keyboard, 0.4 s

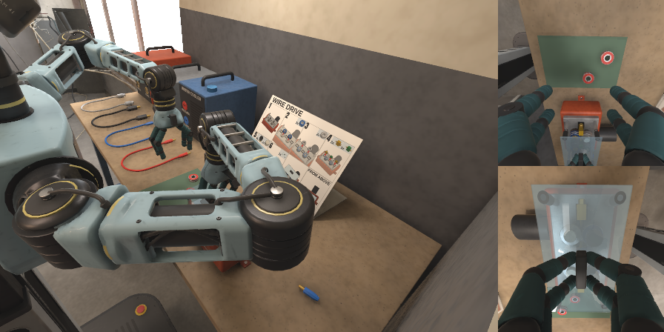R -55 487 516, 0 100 1, -76 0 -65, 7, tips 19 -11 130, 19 12 130, -19 12 130, -19 -12 131. L -217 455 706, 9 99 -11, 76 0 65, 74, tips 18 45 131, 19 -45 131, -19 -46 131, -19 45 131. Base. Camera 1456, 3 58 81, 100 -6 0

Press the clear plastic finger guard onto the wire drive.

R> f2 x7
